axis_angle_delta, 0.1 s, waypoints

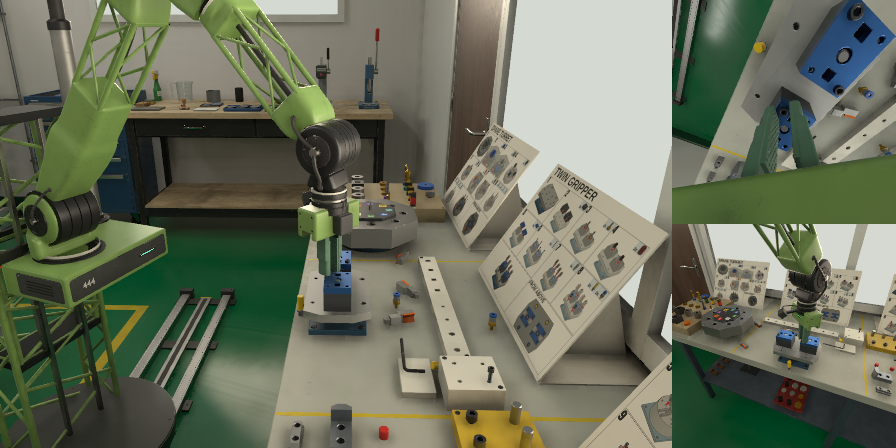R 819 -73 109, 0 0 -100, 39 92 0, 16. Camera 1154 -875 535, -35 87 -35, 93 37 0

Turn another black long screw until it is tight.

position: -0.1 0.0 0.0; rotation: 0.00 0.00 -1.00 34.6; gripper: 0.0
